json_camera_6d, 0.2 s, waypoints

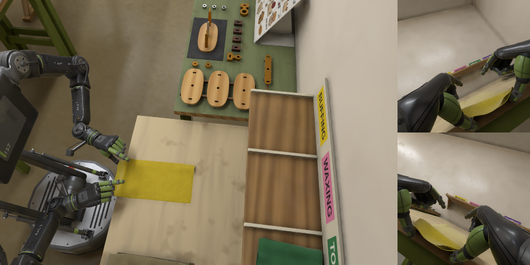R -305 201 1148, 81 -6 58, 50 -45 -74, 62, tips 15 -6 124, 15 99 126, 6 43 75, -10 40 66, -21 39 59. L -294 112 1198, 71 68 18, -47 27 84, 63, tips 15 7 124, 15 -99 125, 6 -44 74, -10 -40 66, -21 -39 60. Base. Camera 1145, -1 -47 -88
{"right": {"position": [-0.305, 0.201, 1.148], "rotation": [-0.302, -0.893, 0.334, 0.499, -0.446, -0.743], "gripper": 0.062, "thumb": [0.015, -0.006, 0.124], "index": [0.015, 0.099, 0.126], "middle": [0.006, 0.043, 0.075], "ring": [-0.010, 0.040, 0.066], "little": [-0.021, 0.039, 0.059]}, "left": {"position": [-0.294, 0.112, 1.198], "rotation": [-0.523, 0.681, -0.513, -0.472, 0.269, 0.839], "gripper": 0.063, "thumb": [0.015, 0.007, 0.124], "index": [0.015, -0.099, 0.125], "middle": [0.006, -0.044, 0.074], "ring": [-0.010, -0.040, 0.066], "little": [-0.021, -0.039, 0.060]}, "base": [0.000, 0.000, 0.000]}

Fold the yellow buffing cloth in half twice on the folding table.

{"right": {"position": [-0.308, 0.208, 1.157], "rotation": [-0.293, -0.907, 0.303, 0.555, -0.419, -0.719], "gripper": 0.034, "thumb": [0.015, 0.015, 0.125], "index": [0.015, 0.080, 0.126], "middle": [0.007, 0.044, 0.073], "ring": [-0.010, 0.040, 0.066], "little": [-0.022, 0.039, 0.059]}, "left": {"position": [-0.295, 0.114, 1.209], "rotation": [-0.506, 0.669, -0.544, -0.529, 0.257, 0.809], "gripper": 0.033, "thumb": [0.015, -0.015, 0.125], "index": [0.015, -0.077, 0.125], "middle": [0.006, -0.043, 0.074], "ring": [-0.010, -0.040, 0.066], "little": [-0.021, -0.039, 0.059]}, "base": [0.000, 0.000, 0.000]}
